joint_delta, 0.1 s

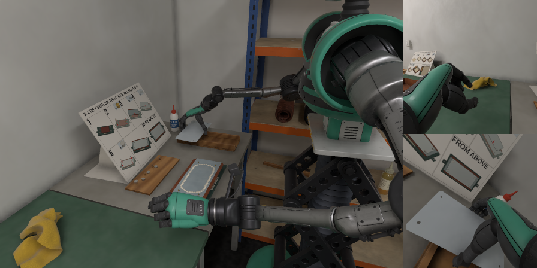R joints 21 39 -28 89 26 -52 30, 554 -280 47, 7 4 -100, 100 -4 7, 96, tips 15 -23 117, 21 94 123, 3 96 123, -13 92 121, -28 114 95. L joints -37 63 -7 116 -70 -43 162, 428 357 132, 79 -24 -57, -59 -56 -59, 14, tips 15 -27 124, 15 -67 126, 7 -44 74, -10 -40 66, -21 -39 60. Torso joints 347. Base. Camera 178 829 579, 26 -87 -43, -96 -28 -1

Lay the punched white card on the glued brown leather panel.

R497498499507494495506500t500500500i500499500m500500500r500498500l500500500 L500500500500500500500501t500500500i500500500m500500500r500500499l500500500 B500500500
